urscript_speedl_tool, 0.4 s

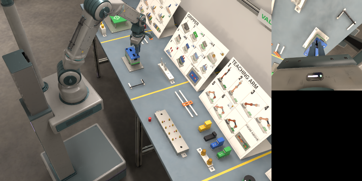R 13 1031 1268, 0 100 1, -42 0 -91, 9. Base. Camera 1160, 0 74 67, 100 0 0

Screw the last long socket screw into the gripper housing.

speedl(in_tool([0.000, 0.002, 0.024, 0.00, 0.00, 0.00]), a=5)
rq_move(254)
set_base([0.000, 0.000, 0.000])
